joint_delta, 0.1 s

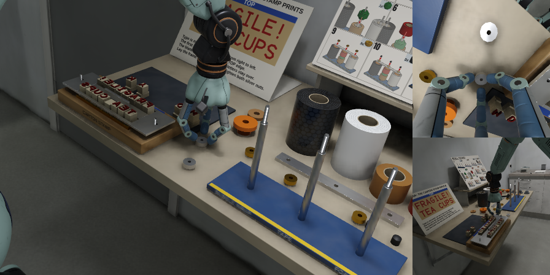R joints 21 28 104 6 39 -117, 435 -173 29, 0 0 -100, -5 100 0, 25, tips 0 -23 145, 17 10 145, -17 10 145. Torso joints 230. Base. Camera -232 -695 589, 66 50 -56, 66 -74 11

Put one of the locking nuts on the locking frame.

R499509501501489494508t500497501i504502502m496502502
